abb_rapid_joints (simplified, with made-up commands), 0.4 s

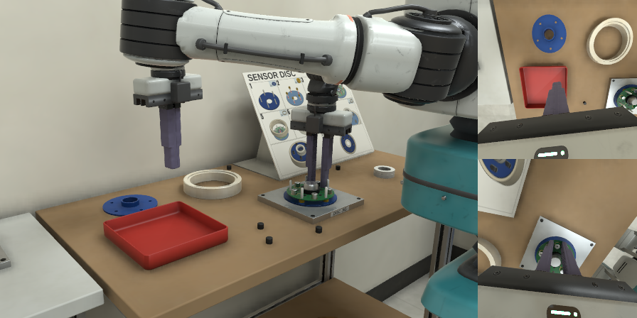R joints 83 16 -92 98 -97 88 -25, 412 -16 882, 0 0 -100, -95 -30 0, 21. L joints 102 54 -100 91 -83 90 -136, 498 320 973, 0 0 -100, 13 -99 0, 0. Torso joints 368. Base. Camera -253 765 1236, 74 -61 -29, -63 -77 0
T_ROB_R: MoveAbsJ [83.2,16.4,-91.6,98.3,-97.0,87.5,-25.4], v10, fine, tool0;
T_ROB_R: g_MoveTo 20.8;
T_ROB_L: MoveAbsJ [101.7,54.1,-99.5,90.8,-83.1,90.0,-136.3], v10, fine, tool0;
T_ROB_L: g_MoveTo 0.0;
Set_torso [368.3];
Set_base [0.0,0.0,0.0];

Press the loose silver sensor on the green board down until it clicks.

T_ROB_R: MoveAbsJ [84.4,16.5,-90.6,98.6,-95.7,88.7,-25.3], v40, fine, tool0;
Set_base [-0.1,0.0,0.0];
